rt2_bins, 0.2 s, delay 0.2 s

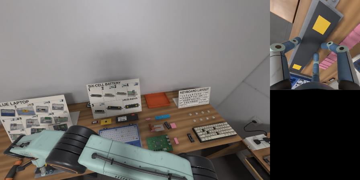R 329 590 43, -2 0 -100, 98 -20 -2, 53, tips 0 -51 146, 20 16 144, -20 17 144. Base. Camera 45 181 754, 67 -25 -70, -35 -94 0

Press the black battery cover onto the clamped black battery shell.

0 124 122 154 128 126 128 70 128 124 128 139 133 129 116 132 129 128 128 128
